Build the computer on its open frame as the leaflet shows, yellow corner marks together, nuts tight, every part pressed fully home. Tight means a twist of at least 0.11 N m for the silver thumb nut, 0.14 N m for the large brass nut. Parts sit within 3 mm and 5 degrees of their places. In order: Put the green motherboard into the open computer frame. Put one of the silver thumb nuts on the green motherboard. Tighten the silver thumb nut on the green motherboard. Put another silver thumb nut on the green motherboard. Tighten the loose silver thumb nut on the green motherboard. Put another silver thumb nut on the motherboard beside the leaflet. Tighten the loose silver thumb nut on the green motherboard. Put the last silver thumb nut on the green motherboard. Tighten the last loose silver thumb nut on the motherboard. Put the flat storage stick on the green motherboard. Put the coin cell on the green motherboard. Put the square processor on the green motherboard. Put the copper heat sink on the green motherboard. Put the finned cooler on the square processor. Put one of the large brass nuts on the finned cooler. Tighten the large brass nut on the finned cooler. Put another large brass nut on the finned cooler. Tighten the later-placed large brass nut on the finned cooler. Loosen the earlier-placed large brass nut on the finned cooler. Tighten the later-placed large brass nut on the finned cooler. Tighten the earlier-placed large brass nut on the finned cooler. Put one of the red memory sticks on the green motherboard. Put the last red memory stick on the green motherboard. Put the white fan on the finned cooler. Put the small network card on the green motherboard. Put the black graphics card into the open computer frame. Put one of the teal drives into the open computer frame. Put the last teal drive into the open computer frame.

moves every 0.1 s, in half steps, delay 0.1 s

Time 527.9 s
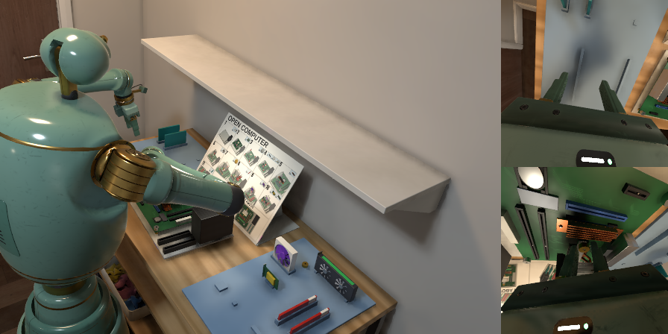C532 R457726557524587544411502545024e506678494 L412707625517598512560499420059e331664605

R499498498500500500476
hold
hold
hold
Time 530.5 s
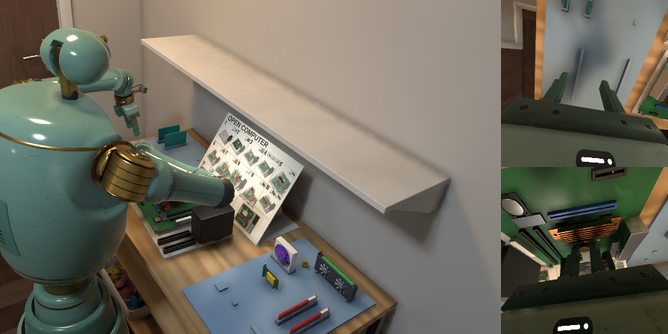C532 R457726557541586529439502579018e499679502 L412707625517598512560499420059e331664605

R498500501501528502500
R498500501501522502500
R498498501501518502500
Re493502505
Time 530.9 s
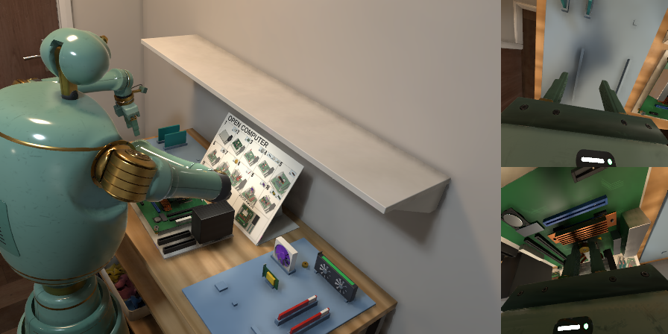C532 R458726557545587521455502589018e496677507 L413707625517598512560499420059e331664605

hold
R498500501502502499500
hold
hold
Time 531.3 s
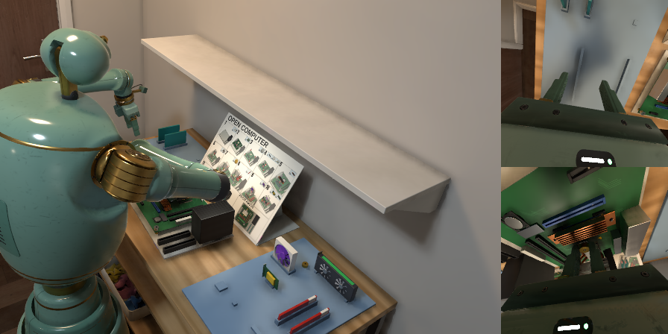C532 R458726557546586520457502590018e495677507 L413707625517598512560499420059e331664605

R498500501501508502500
R498500501501516502500
R498500501500522500500
R500500500500528500500
